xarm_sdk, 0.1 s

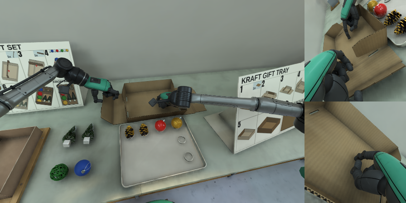R 522 -188 7, 5 1 -100, 100 -1 5, 0, tips 32 78 94, 29 110 121, 5 41 64, -10 38 59, -22 38 54. L 591 72 52, 0 -12 -99, 3 99 -12, 28, tips 16 -17 106, 16 -76 108, 6 -43 74, -10 -40 66, -22 -39 59. Base. Head -14 38. Camera 140 -19 484, 67 -19 -71, -24 -97 3
right.set_servo_cartesian([522.4, -188.5, 6.8, 177.1, -0.5, 89.7])
right.set_gripper_position(0)
right.move_thumb(32.2, 77.9, 94.0)
right.move_index(28.9, 110.2, 121.4)
right.move_middle(5.1, 40.6, 63.7)
right.move_ring(-9.9, 37.7, 58.7)
right.move_little(-21.9, 37.7, 54.4)
left.set_servo_cartesian([591.3, 71.5, 52.1, -173.4, 0.1, 178.4])
left.set_gripper_position(246)
left.move_thumb(15.7, -17.1, 106.4)
left.move_index(16.0, -76.5, 107.7)
left.move_middle(6.2, -43.3, 74.2)
left.move_ring(-9.9, -40.0, 66.0)
left.move_little(-21.7, -39.0, 59.4)
base.move(0.0, 0.0, 0.0)
head.move(-13.9, 38.1)

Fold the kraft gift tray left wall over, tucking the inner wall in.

right.set_servo_cartesian([519.9, -189.7, -6.8, 180.3, 0.1, 89.9])
right.move_thumb(32.6, 78.4, 93.9)
right.move_index(29.9, 98.2, 124.4)
right.move_middle(5.0, 40.6, 63.6)
right.move_ring(-10.2, 37.0, 59.4)
right.move_little(-21.6, 37.8, 54.3)
left.set_servo_cartesian([592.3, 63.0, 48.8, -173.1, -0.1, 178.2])
left.set_gripper_position(224)
left.move_thumb(14.8, -18.4, 105.3)
left.move_index(16.4, -76.3, 107.0)
left.move_middle(6.2, -43.4, 74.7)
left.move_ring(-9.9, -40.1, 66.5)
left.move_little(-21.5, -39.0, 59.5)
base.move(0.1, 0.0, 0.0)
